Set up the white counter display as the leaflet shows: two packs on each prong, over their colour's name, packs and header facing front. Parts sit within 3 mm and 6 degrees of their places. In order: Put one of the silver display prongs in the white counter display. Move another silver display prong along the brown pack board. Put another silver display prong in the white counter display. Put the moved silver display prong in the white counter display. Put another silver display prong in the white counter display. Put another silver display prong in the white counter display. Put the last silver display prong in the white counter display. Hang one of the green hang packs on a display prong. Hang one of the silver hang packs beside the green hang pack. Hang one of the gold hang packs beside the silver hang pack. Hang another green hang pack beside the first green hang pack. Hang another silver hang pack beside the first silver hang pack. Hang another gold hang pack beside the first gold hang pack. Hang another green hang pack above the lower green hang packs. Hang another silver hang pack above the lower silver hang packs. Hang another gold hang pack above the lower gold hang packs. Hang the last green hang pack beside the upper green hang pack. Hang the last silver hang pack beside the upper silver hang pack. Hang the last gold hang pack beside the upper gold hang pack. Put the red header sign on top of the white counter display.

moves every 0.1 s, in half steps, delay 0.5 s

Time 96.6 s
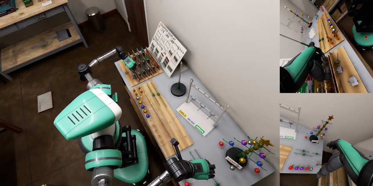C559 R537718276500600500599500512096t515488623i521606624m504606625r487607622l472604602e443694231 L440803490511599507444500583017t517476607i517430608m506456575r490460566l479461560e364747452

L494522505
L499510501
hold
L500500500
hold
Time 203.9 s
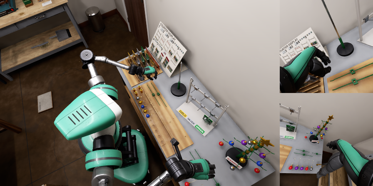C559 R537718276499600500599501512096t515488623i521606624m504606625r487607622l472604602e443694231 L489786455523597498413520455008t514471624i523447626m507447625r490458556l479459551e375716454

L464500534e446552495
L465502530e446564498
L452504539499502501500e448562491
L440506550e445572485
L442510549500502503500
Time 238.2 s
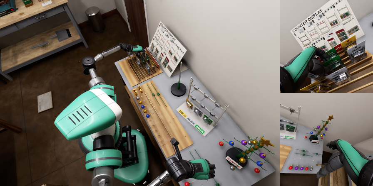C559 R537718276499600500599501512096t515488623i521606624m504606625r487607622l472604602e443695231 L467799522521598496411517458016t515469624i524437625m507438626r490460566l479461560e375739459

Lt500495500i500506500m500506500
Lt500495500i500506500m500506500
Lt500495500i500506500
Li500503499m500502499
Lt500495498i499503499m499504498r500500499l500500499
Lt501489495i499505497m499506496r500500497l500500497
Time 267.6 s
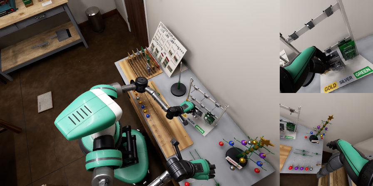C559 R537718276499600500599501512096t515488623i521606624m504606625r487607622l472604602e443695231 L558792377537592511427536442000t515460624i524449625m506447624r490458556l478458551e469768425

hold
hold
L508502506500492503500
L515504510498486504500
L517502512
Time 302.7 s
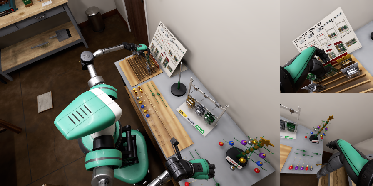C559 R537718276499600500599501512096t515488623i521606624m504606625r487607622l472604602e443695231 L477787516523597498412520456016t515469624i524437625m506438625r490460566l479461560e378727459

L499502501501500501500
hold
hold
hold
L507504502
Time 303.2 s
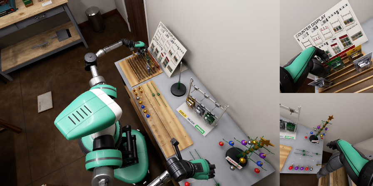C559 R537718276500600500599501512096t515488623i521606624m504606625r487607622l472604602e443695231 L473791525521598496411518458016t515469624i524437625m506438625r490460566l479461560e381732461

L513508505
L517514509
L518518510
L515522508
L508522503
L503520500
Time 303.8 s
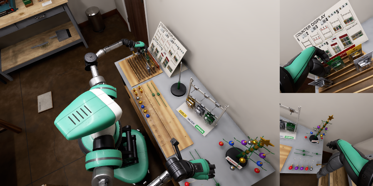C559 R537718276500600500599500512096t515488623i521606624m504606625r487607622l472604602e443695231 L474791525521598496411517458016t515469624i524437625m506438625r490460566l479461560e382732462

L500518500
L500512500
hold
hold
hold
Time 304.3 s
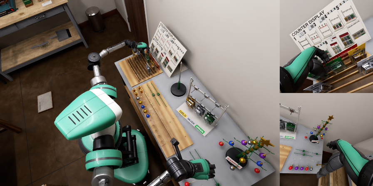C559 R537718276500600500599501512096t515488623i521606624m504606625r487607622l472604602e443695231 L477797527521598496411517458016t515469624i524437625m506438625r490460566l479461560e386735463

hold
Lt500496501i500503501m500505500
hold
Lt500495500i500505500m500505500
Lt500494500i500507500m500505500
Lt500494500i500506500m500505500
Lt500495500i500506500m500506500
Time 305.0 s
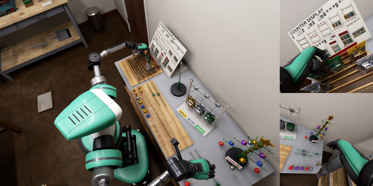C559 R537718276500600500599501512096t515488623i521606624m504606625r487607622l472604602e443695231 L477799527521598497411517458016t515469624i524437625m506438625r490460566l479461560e387735463

Lt500497499i500503499m500502499
Lt500493497i499504498m500504498r500500499l500500499
Lt501487495i498506497m499506496r500500497l501500497
Lt501485494i498507497m499507496
Lr500500497l501499497
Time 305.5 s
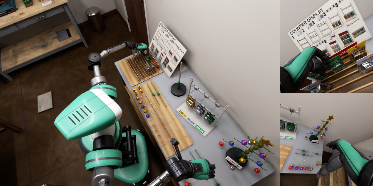C559 R537718276500600500599501512096t515488623i521606624m504606625r487607622l472604602e443695231 L477799527521598497411517458000t515461625i524446626m506447626r490460566l479461560e387735463

Lr500500497l501500497
Lt502487495l500500498
Lr500500497l500500498
L499500501e497510500
Lr500499497l500499498e494520500
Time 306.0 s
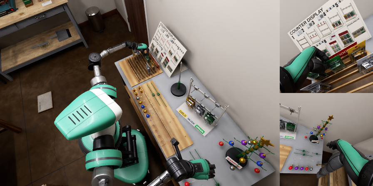C559 R537718276499600500599501512096t515488623i521606624m504606625r487607622l472604602e443695231 L477799527521598496411517458000t515459624i523447625m506447625r490460563l479461557e387735463

L500500500e493522498
Le493522498
Lt501487495r500499498l500499498
L499500499e497518500
L499502499e497524500
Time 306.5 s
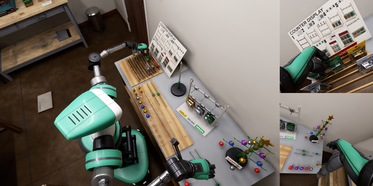C559 R537718276499600500599501512096t515488623i521606624m504606625r487607622l472604602e443695231 L477799527521598497411517458000t515459624i523447625m506447625r490460559l479460553e386737463

Lr499498499e496526498
L500498500499500499500
L499494499
L500490500
L500486500
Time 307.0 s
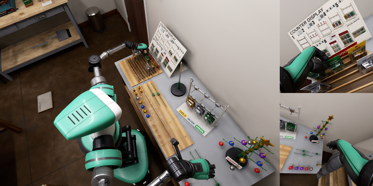C559 R537719276499600500599501512096t515488623i521606624m504606625r487607622l472604602e444695231 L477799527521598497411517458000t515458624i523447625m506447625r490458556l478458551e385743463

L500484500
L499484499
L500478500
L500470500
L500458500
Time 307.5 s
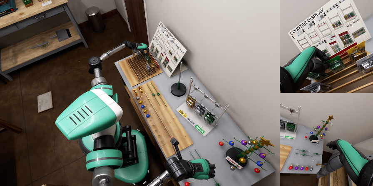C559 R537718276500600500599501512096t515488623i521606624m504606625r487607622l472604602e444695231 L477798527521598496411518458000t515459624i523447625m506447625r490457556l478458551e384744463

L500448497
L500438492
L498430480
L496424460
L498422442
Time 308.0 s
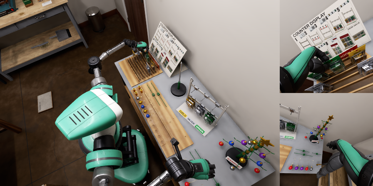C559 R537718276499600500599501512096t515488623i521606624m504606625r487607622l472604602e444695231 L477790527521598496411518458000t515459624i523447625m506447625r490457556l478458551e384743463

L502428424e468496486
L508438413500498500500e471498486
L516448409
L524462406500498500500
L534466405499498499500
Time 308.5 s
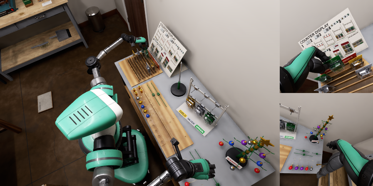C559 R537718276499600500599501512096t515488623i521606624m504606625r487607622l472604602e444695231 L477773521521598496411518458000t515459624i523447625m506447625r490457556l478458551e379741460

L540476402499498499500
L543482402500496497500e512500507
L544486404
L546488405500498497500
L548492405499496499500
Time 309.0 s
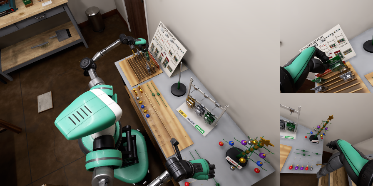C559 R537718276499600500599501512096t515488623i521606624m504606625r487607622l472604602e443695231 L482758494522597498412519455000t515459624i523447625m506447625r490457556l478458551e373739458

L551492405499496499500
L551494405501498499500
L550496407501496499500
L551498408500496497500
L553498407500496497500
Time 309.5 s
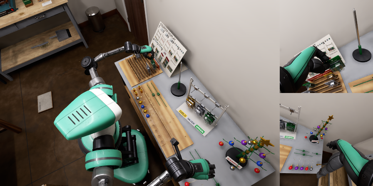C559 R537718276499600500599501512096t515488623i521606624m504606625r487607622l472604602e443694231 L494754468525597499415521453000t515459624i523447625m506447625r490457556l478458551e379737461

L553498407500496497500
L554498408502496496500
L554498408e618506491
L554500408501496499500e619504481
L554498408502496496500e618500468
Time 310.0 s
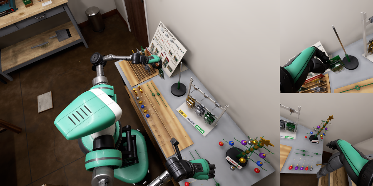C559 R537718276500600500599500512096t515488623i521606624m504606625r487607622l472604602e443694231 L508753442527596500417523450000t515459624i523447625m506447625r490457556l478458551e401737466

L555500410502496496500e610494460
L555500410500496497500e603492452
L555500410500496497500e600490442
L557502411503496497500e596490432
L559502411503496497500e586492431
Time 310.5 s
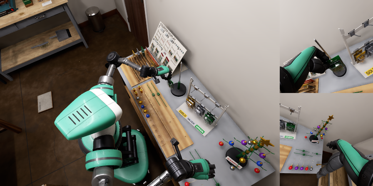C559 R537718276500600500599501512096t515488623i521606624m504606625r487607622l472604602e443695231 L523753417529596502419526447000t515459624i523447625m506447625r490457556l478458551e433739463

L559502411500496497500
L561504413500496497500
L562502414500498494500
L565502417500498494500e552490413
L568502420500496497500e545488408
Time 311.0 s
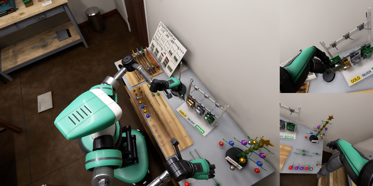C559 R537718276500600500599501512096t515488623i521606624m504606625r487607622l472604602e443695231 L537753394531595505422528444000t515459624i523447625m506447625r490457556l478458551e459736446

L569502430e537490411
L568504444500498497500
L560502468
L550500489
L530500500499500496500
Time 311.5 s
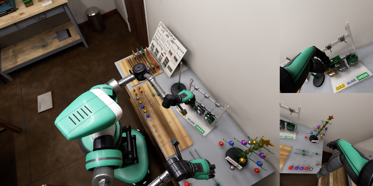C559 R537718276500600500599500512096t515488623i521606624m504606625r487607622l472604602e443694231 L554754371533594507425530442000t515459624i523447625m506447625r490457556l478458551e476734422

L511498503
hold
hold
L499500501
hold
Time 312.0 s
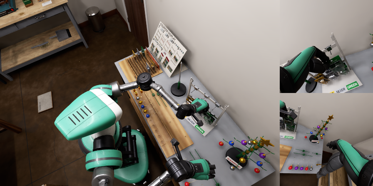C559 R537718276499600500599501512096t515488623i521606624m504606625r487607622l472604602e443695231 L570755360533594508426531440000t515459624i523447625m506447625r490457556l478458551e480734406

L503500503
L510500507
L511500506
L506498503t502488496
hold
